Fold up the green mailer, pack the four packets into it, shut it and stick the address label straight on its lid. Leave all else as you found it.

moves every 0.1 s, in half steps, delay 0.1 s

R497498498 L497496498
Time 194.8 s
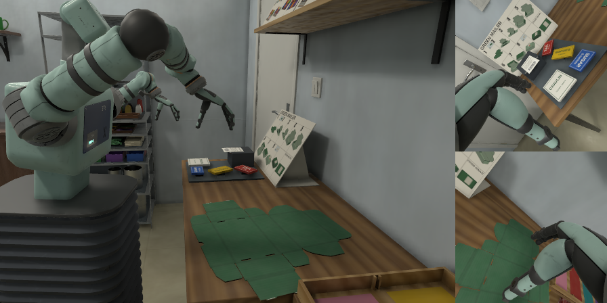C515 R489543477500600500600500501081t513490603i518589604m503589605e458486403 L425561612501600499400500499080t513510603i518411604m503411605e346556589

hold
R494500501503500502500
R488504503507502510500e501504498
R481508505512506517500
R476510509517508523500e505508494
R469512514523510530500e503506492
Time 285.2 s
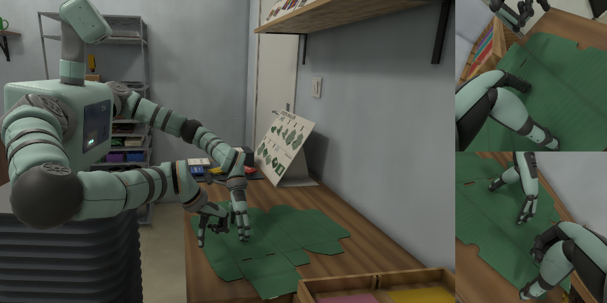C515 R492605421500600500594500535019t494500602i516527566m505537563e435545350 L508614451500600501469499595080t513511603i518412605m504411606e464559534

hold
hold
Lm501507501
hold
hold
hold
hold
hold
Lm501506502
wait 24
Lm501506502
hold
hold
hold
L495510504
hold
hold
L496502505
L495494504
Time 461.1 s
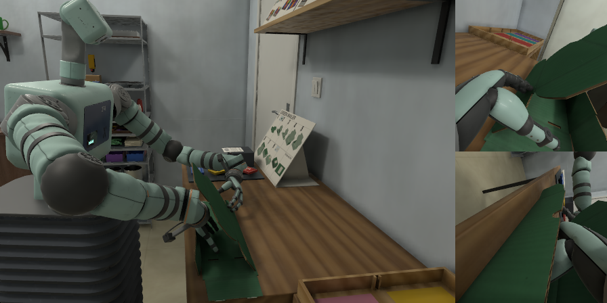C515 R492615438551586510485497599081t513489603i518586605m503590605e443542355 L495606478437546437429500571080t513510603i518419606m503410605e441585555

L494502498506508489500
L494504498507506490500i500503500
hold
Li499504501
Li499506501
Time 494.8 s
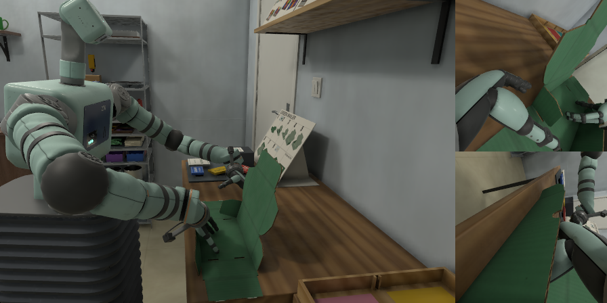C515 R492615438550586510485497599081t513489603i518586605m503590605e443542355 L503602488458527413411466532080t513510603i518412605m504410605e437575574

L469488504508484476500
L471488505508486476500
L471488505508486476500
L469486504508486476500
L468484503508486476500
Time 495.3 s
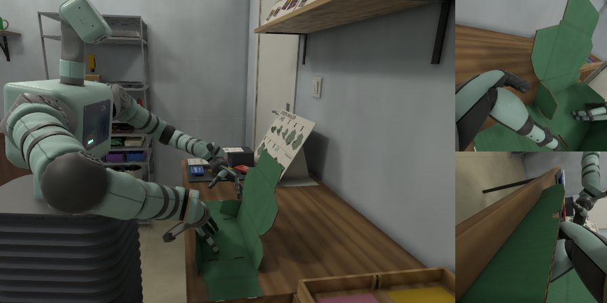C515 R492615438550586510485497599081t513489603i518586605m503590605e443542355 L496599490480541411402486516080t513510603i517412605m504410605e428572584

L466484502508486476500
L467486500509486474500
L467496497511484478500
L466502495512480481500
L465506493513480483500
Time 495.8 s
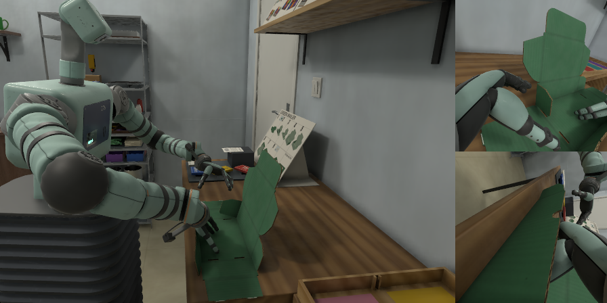C515 R492615438551586510485497599081t513489603i518586605m503590605e443542355 L486597490505553415400509499080t513510603i517412605m504410605e411586581

L465506493513480483500
L466506495513480483500
L465506496513480483500
L464506495513480483500
L467506490511480483500
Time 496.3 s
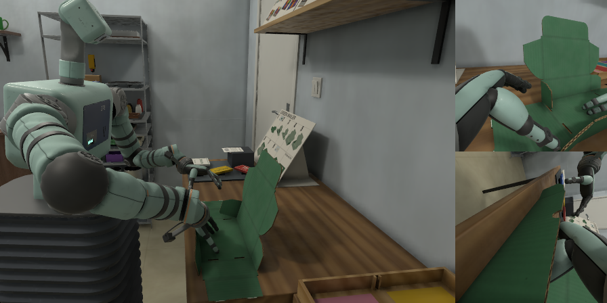C515 R492615438551586510485497599081t513489603i518586605m503590605e443542355 L478599490528559424404525484080t513510603i517412605m504410605e390599566

L483514477510484487500
L495522464507490490500e473522439
L501526456506494492500
L502524458506496492500
L501512476
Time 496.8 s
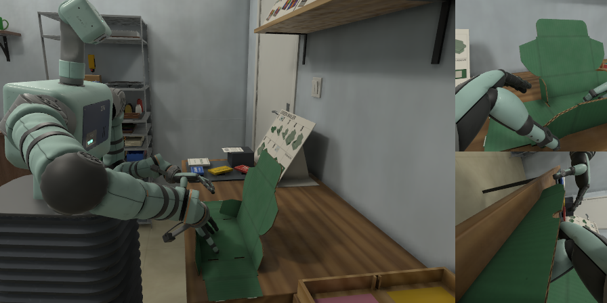C515 R492615438551586510485497599081t513489603i518586605m503590605e443542355 L475604482542561433410536476080t513510603i517412605m504410605e380605549

hold
L500498500
hold
hold
hold
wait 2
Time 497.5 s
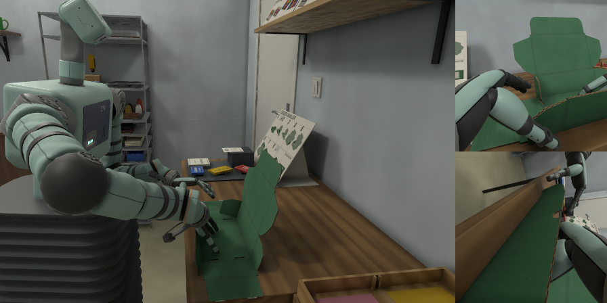C515 R492615438551586510485497599081t513489603i518586605m503590605e443542355 L476606480543561434410538476080t513510603i517412605m504410605e380605548

hold
L508498506501500498500
L516496512502500497500
L517496513502502497500
L519496515504502495500
L525492514503502492500
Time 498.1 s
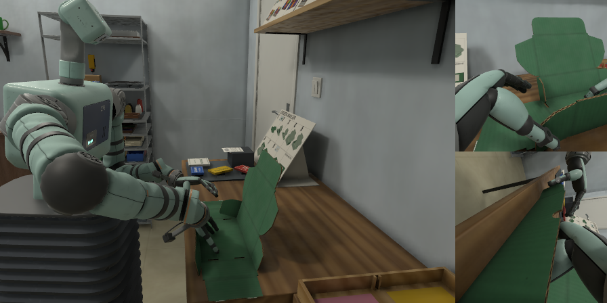C515 R492615438551586510485497599081t513489603i518586605m503590605e443542355 L479605483544561435411541478080t513510603i517412605m504410605e384605551

L531488509503502492500
L533488503503504492500
L532488497503504492500
L532490491504504491500
Rt499501500 L529490485504504491500
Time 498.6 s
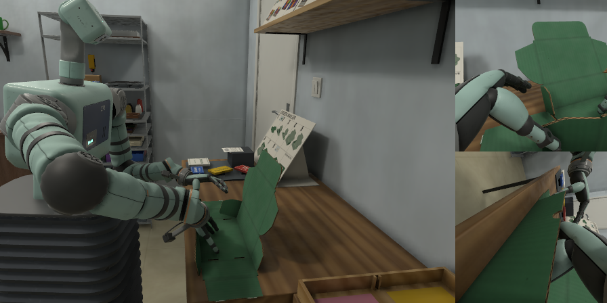C515 R492615438551586510485497599081t513489603i518586605m503590605e443542355 L488603483547560435414548482080t513512603i517412605m504410605e393605553

L527492478504506495500t499497501
L526494472504508498500
L523496467504510498500
L519496462504512498500t500497501e548492499
Ri504488503 L514498463502512504500t500497501
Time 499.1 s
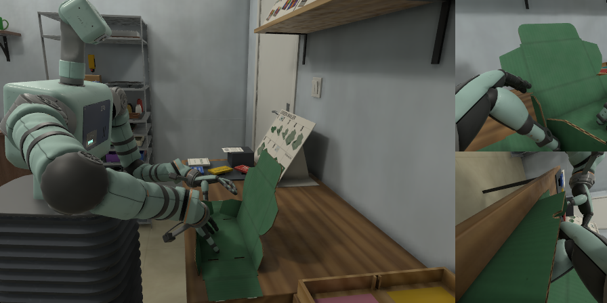C515 R492615438550586510485497599081t512490603i518586605m503590605e443542355 L495602473542561433414551493080t512511603i517412605m504410605e405604552

Rt501500500 L509500464497510510500
L506502469496510512500
Ri505488502 L502504471497508513500
L498506473498504516500t502499500
Rt500499500 L494506475497502518500
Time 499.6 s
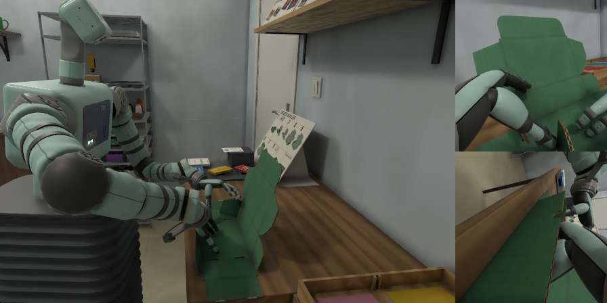C515 R492615438550586510485497599081t513490603i517586605m503590605e443542355 L496603466531564429409541497080t512509604i517412605m504410605e414602550

L492506481497500518500
L491506486498498516500t502501500
L491506488497498513500
L492506491497498510500t502502499
L495502494
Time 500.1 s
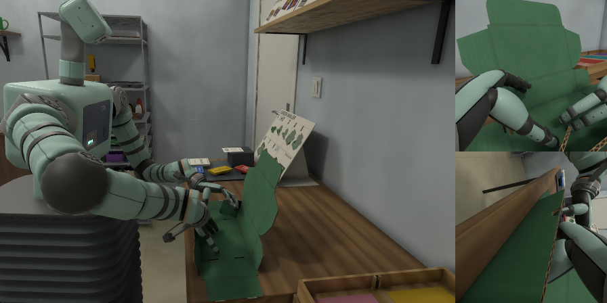C515 R492615438550586510485497599081t513489603i517586605m503590605e443542355 L493606462522565427404528496080t513509604i517412605m504410605e414603546

hold
L500498500t502501499
Lt502500500
Lt502499500
Lt501498501
Lt500497501
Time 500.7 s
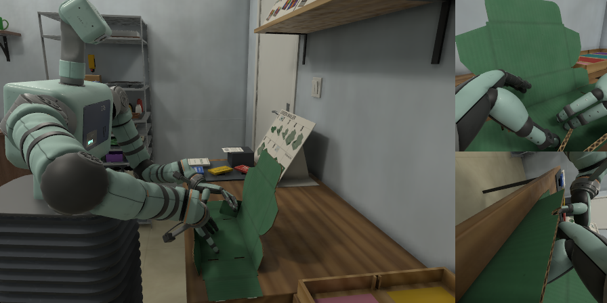C515 R492615438550586510485497599081t513489603i517586605m503590605e443542355 L493606461522565428404527495080t515509603i517412605m504410605e414603546

Lt499497501
hold
hold
L504494505502500494500t499500499
L509490512503502487500
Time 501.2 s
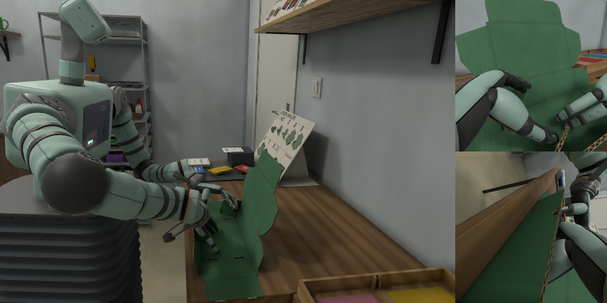C515 R492615438550586510485497599081t513489603i517586605m503590605e443542355 L493606462522565428404528495080t514505604i517412605m504410605e414603546

L511488516503502482500e507492523
L510488520503500482500t500501500
L510488530505496481500
Ri506487502 L504488541504492478500
L495488546502490481500t500503500
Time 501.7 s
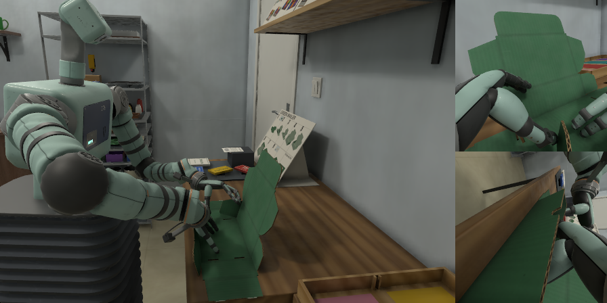C515 R492615438550586510485497599081t513489603i517586605m503590605e443542355 L496602469536563431411546495080t513505603i517412605m504410605e412602552

L488492546501490488500t500504500
Ri506487503 L490494540496494502500
L493496532492500514500t500503500
L495496529491504518500
L497496528491506518500
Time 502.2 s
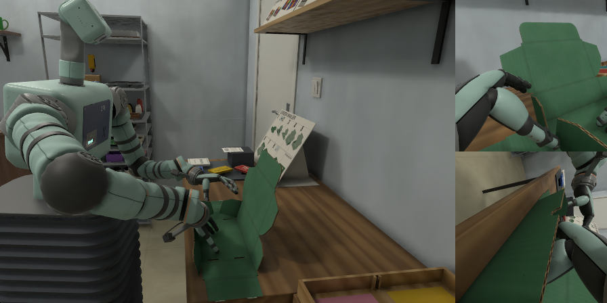C515 R492615438551586510485497599081t513489603i518586605m503590605e443542355 L494601479537561430411544491080t513510603i517412605m504410605e407601560

L495496529491506518500
L495496526492504517500
L496496515494502511500
L499498504
hold
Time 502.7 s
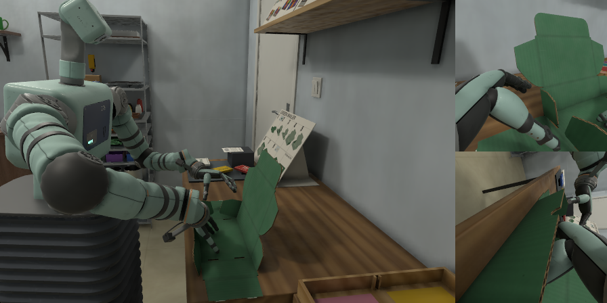C515 R492615438551586510485497599081t513489603i518586605m503590605e443542355 L493601485527560425405531491080t513511603i517412605m504410605e409596568

hold
hold
Ri505488502
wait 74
R502510494 L499498502
R502496494492504504500 L495500516499496502500
R503480492492508507500 L490502533496490502500
R502468494494510508500 L491500538495488504500
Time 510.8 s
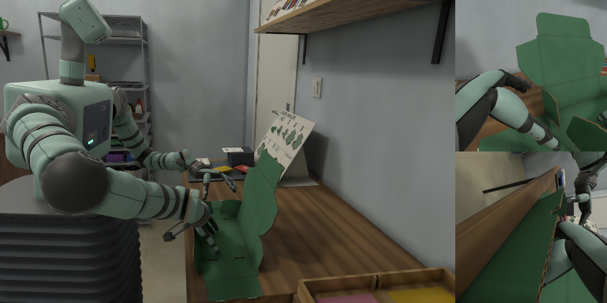C515 R492614437549587508487498599081t513489603i521581606m503590605e443541355 L492601487528560425405530489080t513511603i517412605m504410605e405596569

R501462498497510508500i499502500 L493498535495488504500
R500474500i496512498 L494496521
R499490502499502502500i496513497 L495498506
R499498502i497509497
L500498500
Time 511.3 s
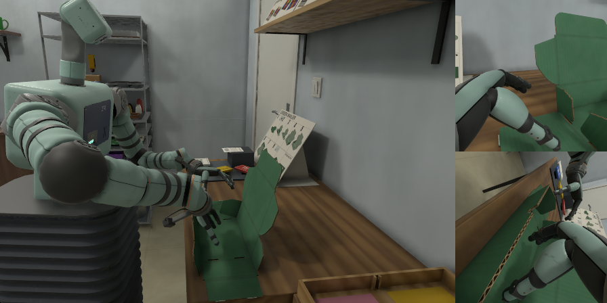C515 R493608437545589504493499600081t513489603i519586605m503590605e443538354 L491601493532558425406528482080t513511603i517412605m504410605e401597570

hold
Ri499501500
hold
L496498502
hold
hold
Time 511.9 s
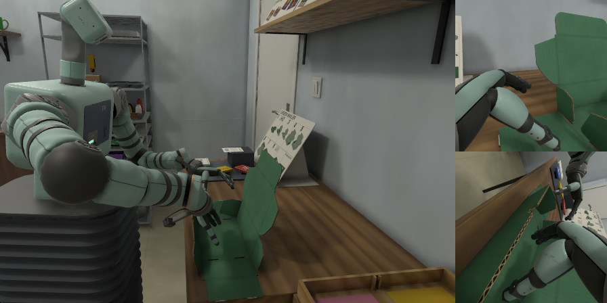C515 R493608437545589503493500600081t513489603i517589604m503590605e443538354 L491601494532559425406528482080t513511603i517412605m504410605e401596570

hold
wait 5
R494490501501512506500t500510501i500492501m500496500 L495500516497494500500
R493482502501522508500t500515501i500487501m500490500 L492502534496490502500
R492476501501526508500t500516501i500485501m500488500 L487502543496490502500e468494516
R493476500503528510500t500507500i500488500m500488500 L487502543494488501500
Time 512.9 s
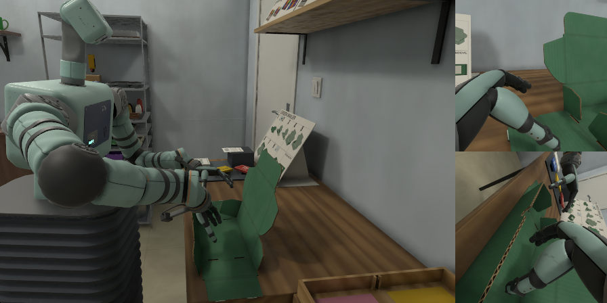C515 R492606436541591498507499600065t513502604i517577605m503581605e442539354 L490602500535557426407526476080t513511603i517412605m504410605e395596572

R493478500503526510500t500506500i500495500m500489500 L490504543494488501500
R494478501503526510500t500504500i500497500m500495500 L493506542496488502500
R496476502503526510500m500495500 L491512538495488504500
R494476501503526510500t500506500i500495500m500499500 L490518533492486504500
R493478500501526508500t500501500i500499500m500498500 L492518534493486502500
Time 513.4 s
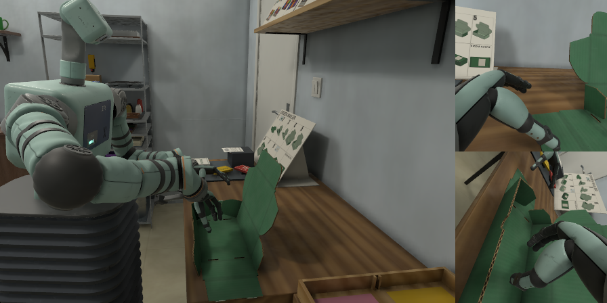C515 R490600436530595492532498595049t513509604i517570605m503571605e442539353 L488605511542554427410522464080t513511603i517412605m504410605e385596572

R493478500501526508500 L492518534495486504500
R494476501503526510500 L490516533495486504500
R492478501503526510500 L493516530495486504500
R490486500505528506500 L495522514496490502500e483506487
R487494497508528506500 L496526499
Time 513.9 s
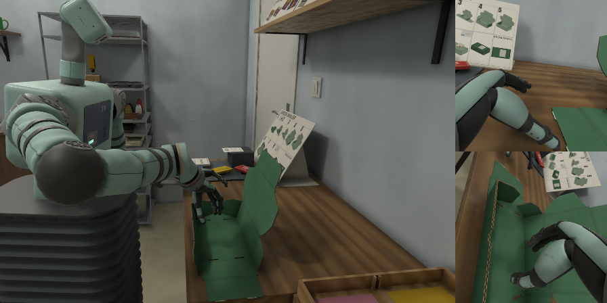C515 R488595436520597488555499583048t513509604i517569605m503570605e442538353 L486611518549551430414517452080t513511603i517412605m504410605e378597568

R488500496509530504500 L496516495
R488500496508530503500
R488498496508528503500
R487498497508528503500 L497498500
R487500497509530504500
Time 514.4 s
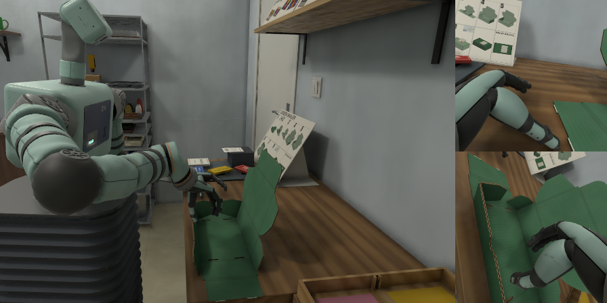C515 R484596434512599492578495562048t513509604i517569605m503570605e441541353 L486613518550551430414517452080t513511603i517412605m504410605e377598567

R485498496509530504500
R486500495506530505500
R485500496506528505500e502506504
R485498496508528503500
R485498496508530503500
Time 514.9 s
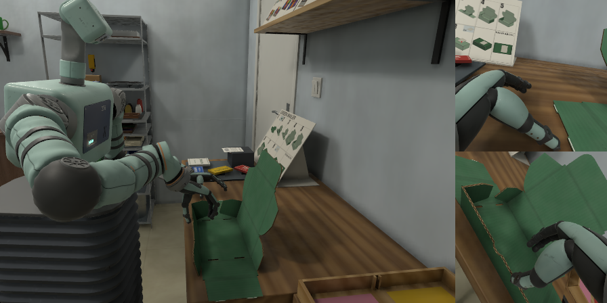C515 R481596433507600497591495540048t513509604i517569605m503570605e440544353 L486613518550551430414518452080t513511603i517412605m504410605e377597567

R485498496509530504500
R487500497508528503500
R490518500505520496500
R492536501504512488500
R494544501502510484500
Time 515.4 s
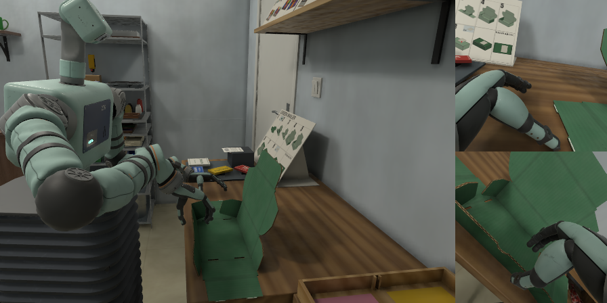C515 R478601433508600502598491519049t513509604i517569605m503570605e439551355 L486613518550552430414517452080t513511603i517412605m504410605e377597567

R497542500502508484500e488546506
R497526500
hold
hold
hold
Rt500503500i500497500m500497500
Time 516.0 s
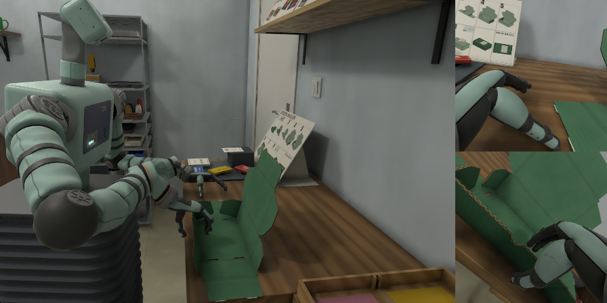C515 R478607433515599503598484515049t513509604i517569605m503570605e438557355 L486613518550552430414518452080t513511603i517412605m504410605e377598567

Rt500505500i500495500m500495500
Rm500495500
Rt500505500i500495500m500495500
Rt500504500i500495500m500495500
Rt500504500i500495500m500495500
Rt500503500i500495500m500495500
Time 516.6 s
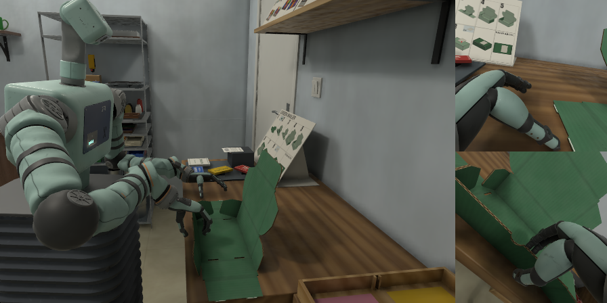C515 R478607433515599503598485515034t513515604i517562605m503563605e438557355 L486613518550552430414518452080t513511603i517412605m504410605e377598567

Rt500503500i500495500m500495500
Rt500503500i500495500m500495500
Rt500504500i500495500m500495500
Ri500495500m500495500
Rt500504500i500495500m500495500
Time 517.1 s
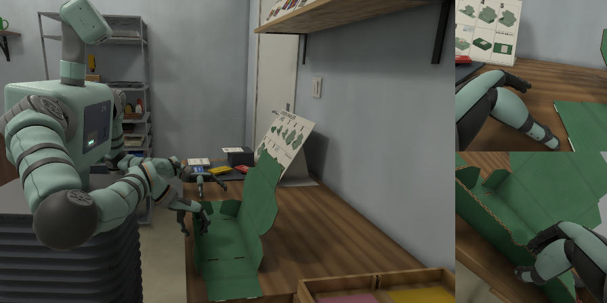C515 R478607433515599503598485515021t513520604i517554605m504554605e438557355 L486613518550552430414518452080t513511603i517412605m504410605e377598567

Rt499504500i501495500m500495500
Rt499504500i501494500m500495500
Rt500504500i500494500m500495500
Rt500504500i500494500m500495500
Rt500504500i500494500m500495500
